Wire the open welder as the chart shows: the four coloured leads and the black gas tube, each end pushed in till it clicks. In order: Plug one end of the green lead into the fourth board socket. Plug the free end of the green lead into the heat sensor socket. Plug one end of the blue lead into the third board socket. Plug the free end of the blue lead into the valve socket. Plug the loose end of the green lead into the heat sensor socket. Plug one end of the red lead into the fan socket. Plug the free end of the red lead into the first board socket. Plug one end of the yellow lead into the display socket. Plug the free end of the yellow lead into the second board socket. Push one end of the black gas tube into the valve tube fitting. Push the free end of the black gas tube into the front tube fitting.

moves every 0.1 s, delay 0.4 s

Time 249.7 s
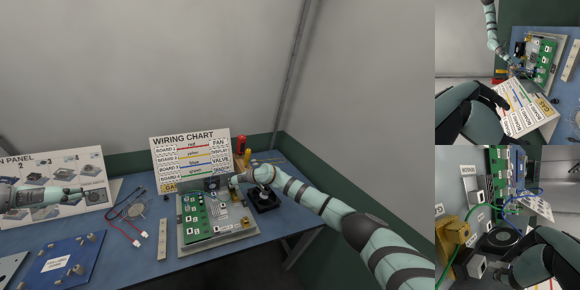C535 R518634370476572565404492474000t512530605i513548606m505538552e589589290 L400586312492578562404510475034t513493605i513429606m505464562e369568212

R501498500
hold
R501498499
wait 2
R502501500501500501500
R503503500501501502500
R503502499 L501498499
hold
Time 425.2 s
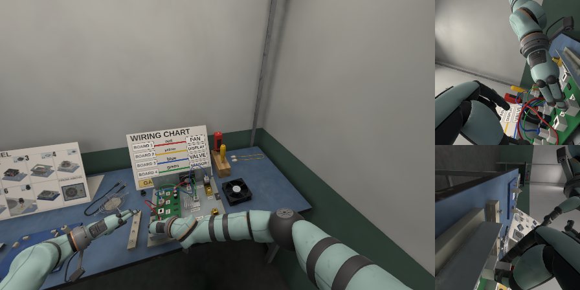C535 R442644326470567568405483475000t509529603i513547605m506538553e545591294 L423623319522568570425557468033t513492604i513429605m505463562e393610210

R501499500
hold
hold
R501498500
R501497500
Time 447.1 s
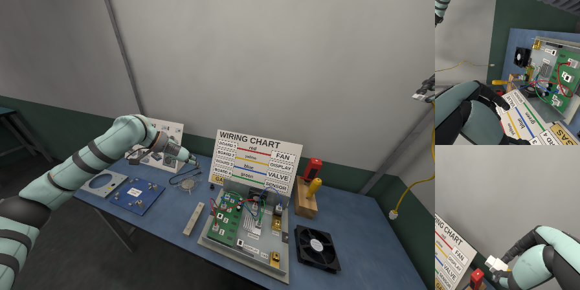C535 R623520335455589503509501600004t513527604i513550605m505538553e627524253 L476582345520583552407500537033t513492604i513429605m505463562e396572289

R457489489500494501500
R455490492500494501500
R453491494499494501500
R451493496499495501500
R451494499500495502500
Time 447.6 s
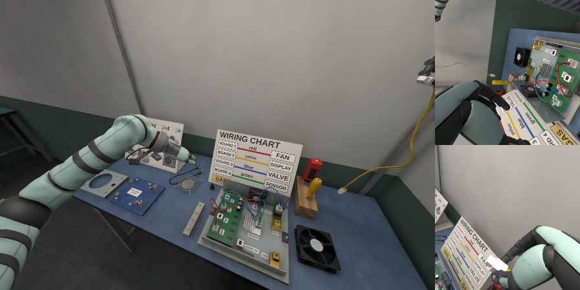C535 R604511327453588496494501600004t514527604i514550605m505538553e627521251 L476582345520583552407500537033t513492604i513429605m505463562e396572289

R451495502500496502500
R452496504500497501500e489493517
R452497505501497501500
R453497505501498501500
R453498506500498500500
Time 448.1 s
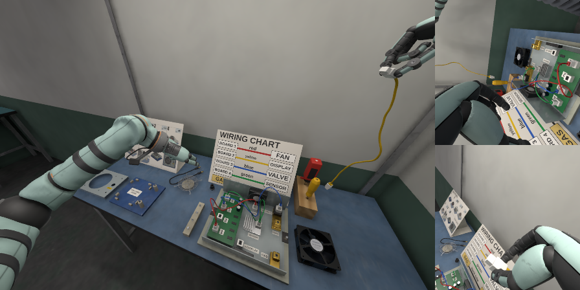C535 R578507326453588491484501599004t515528604i514550605m505538553e623519258 L476582345520583552407500537033t513492604i513429605m505463562e396572289

R454499507t501517494i502482493
R455499507
R456500507501500501500
R458501507
R460501507
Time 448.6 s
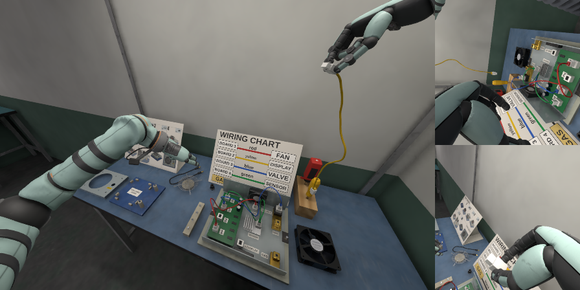C535 R552506329453588489479502598004t515528604i514551605m505538553e615515269 L476582345520583552407500537033t513492604i513429605m505463562e396572289

R460501508
R463501508 L509498495
R467501508 L524498487500499500500
R473501507 L536498482
R480500506 L539498482501499500500
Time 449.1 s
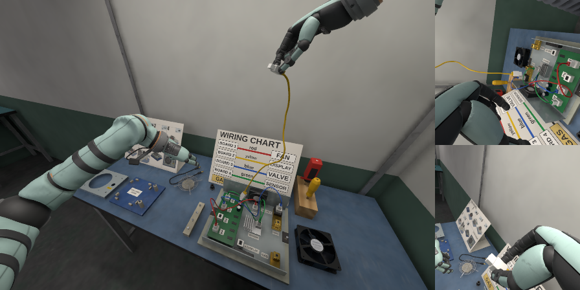C535 R528507334453588489479501598004t515527604i514550605m505538553e602511280 L476582345520583552407500537033t513492604i513429605m505463562e396572289

R484499505 L530497486
R484499504 L514498492
R484499504
R485499503
R490499501
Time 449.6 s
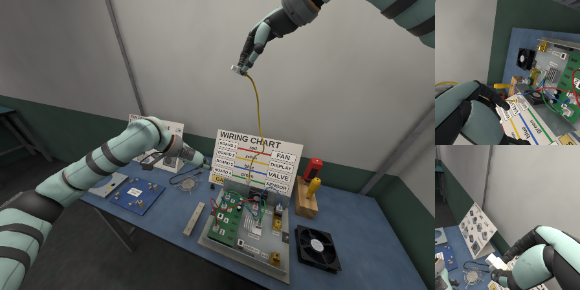C535 R513508338453587489479501598004t515527604i514550605m505538553e591509286 L491582339519583553406499535033t513492604i513429605m505463562e403571294

hold
hold
hold
hold
Rt500518493
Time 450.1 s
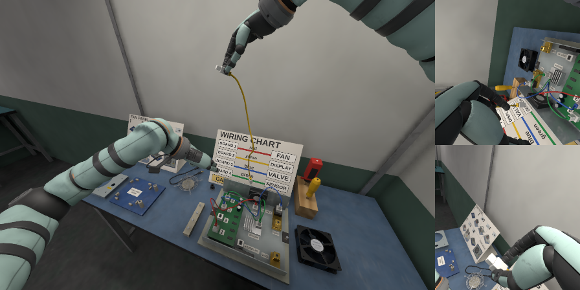C535 R506509341453587489479501598004t515527604i514550605m505538553e587509288 L493582338520583553406500535033t513492604i513429605m505463562e404571294

R499499499 L499499500
hold
hold
hold
hold
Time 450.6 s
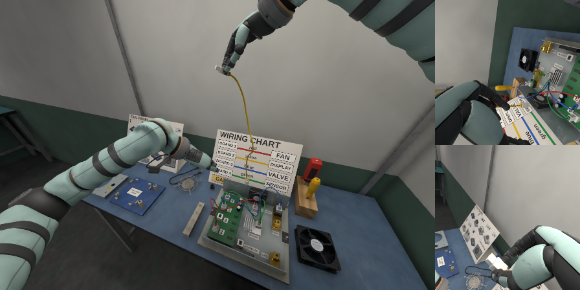C535 R506509341452587489479501598004t514528604i514550605m505538553e586509288 L492582338519583553406499535033t513492604i513429605m505463562e404571294

hold
hold
hold
hold
hold
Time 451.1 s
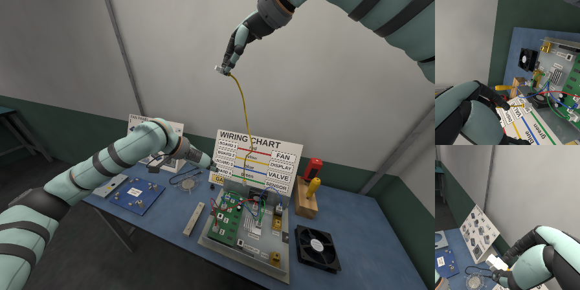C535 R506509341453587489479501598004t513528604i514550605m505538553e586509288 L492582338519583553406499535033t513492604i513429605m505463562e404572294

hold
hold
hold
hold
hold
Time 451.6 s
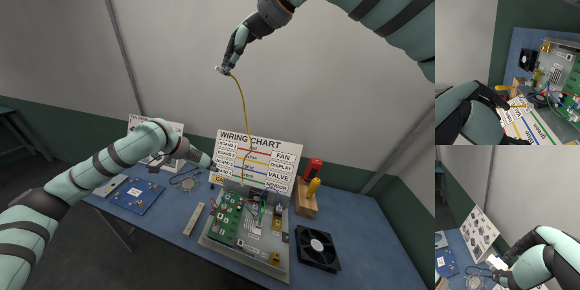C535 R506509341453587489479501598004t513528604i514550605m505538553e586509288 L492582338519583553406499535033t513492604i513429605m505463562e404572294

hold
hold
hold
hold
hold
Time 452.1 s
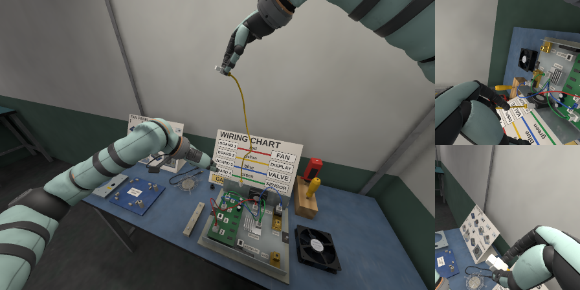C535 R506509341453587489479501598004t513528604i514550605m505538553e586509288 L492582338519583553406499535033t513492604i513429605m505463562e404572294

hold
hold
hold
hold
hold
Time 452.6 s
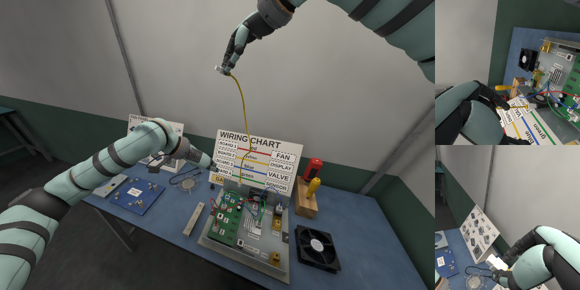C535 R506509341453587489479501598004t513528604i514550605m505538553e586509288 L492582338519583553406499535033t513492604i513429605m505463562e404572294

hold
hold
hold
hold
hold
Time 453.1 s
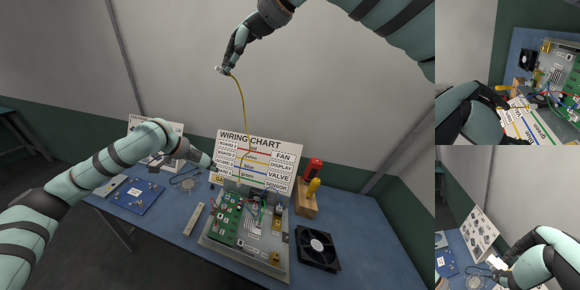C535 R506509341453587489479501598004t513528604i514550605m505538553e586509288 L492582338519583553406499535033t513492604i513429605m505463562e404572294

hold
hold
hold
hold
hold
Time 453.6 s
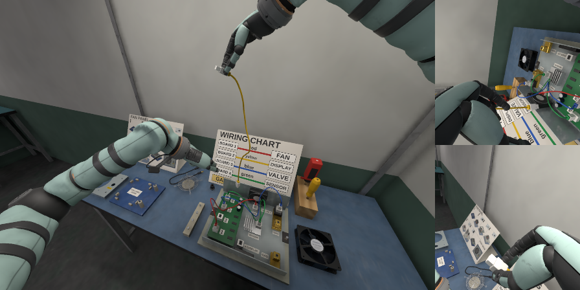C535 R506509341453587489479501598004t513528604i514550605m505538553e586509288 L492582338519583553406499535033t513492604i513429605m505463562e404572294

hold
hold
hold
hold
hold
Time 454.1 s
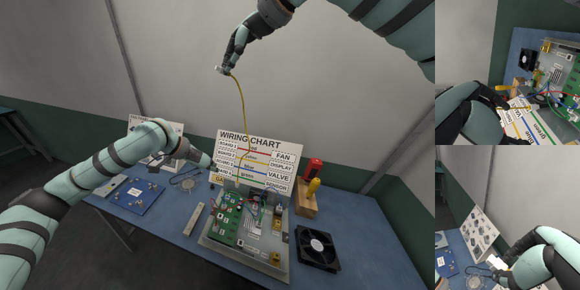C535 R506509341453587489479501598004t513528604i514550605m505538553e586509288 L492582338519583553406499535033t513492604i513429605m505463562e404572294

hold
hold
hold
hold
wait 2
L505502499500496500500
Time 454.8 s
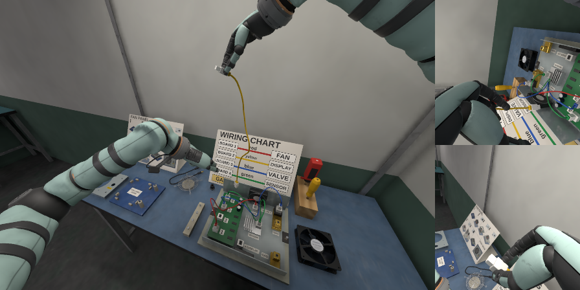C535 R506509341453587489479501598004t513528604i514550605m505538553e586509288 L492582338519583553406499535033t513492604i513429605m505463562e404572294

Rt502517494 L510505499499491500500
L516507500499487501500
L520509501499485502500
L521510501499484502500
L521510501500484501500
L521510500500484501500
